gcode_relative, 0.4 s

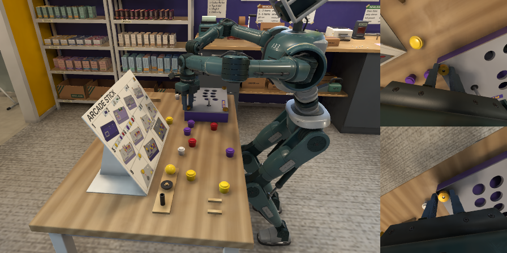R 493 -120 71, 0 0 -100, -97 24 0, 30. L 493 152 71, 0 0 -100, -63 -78 0, 26. Base. Camera 378 1232 572, 8 -87 -49, -100 -10 0

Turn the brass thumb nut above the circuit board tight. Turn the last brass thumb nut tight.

T1 G91 G1 X-0.1 Y0.0 Z0.7 A0.0 B0.0 C3.8 S38.7
T2 G91 G1 X0.5 Y-0.7 Z0.5 A0.0 B0.0 C3.9 S38.8
